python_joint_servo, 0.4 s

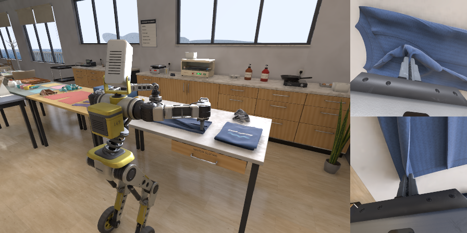R joints 93 60 -100 84 -88 82 -66, 485 -373 863, 0 0 -100, 100 0 0, 3. L joints 94 15 -97 51 -83 87 36, 588 130 899, 0 0 -100, 0 -100 0, 4. Torso joints 350. Base. Camera -684 -803 1448, 81 46 -37, 50 -87 1
right.servo_j([1.618, 1.052, -1.746, 1.471, -1.531, 1.437, -1.153])
right.gripper.move(0.003)
left.servo_j([1.634, 0.268, -1.702, 0.898, -1.455, 1.517, 0.620])
left.gripper.move(0.004)
torso.move(0.350)
base.move(0.000, 0.000, 0.000)

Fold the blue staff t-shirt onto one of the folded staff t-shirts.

right.servo_j([1.627, 1.080, -1.743, 1.517, -1.536, 1.447, -1.134])
right.gripper.move(0.002)
left.servo_j([1.683, 0.362, -1.690, 1.106, -1.443, 1.548, 0.734])
left.gripper.move(0.001)
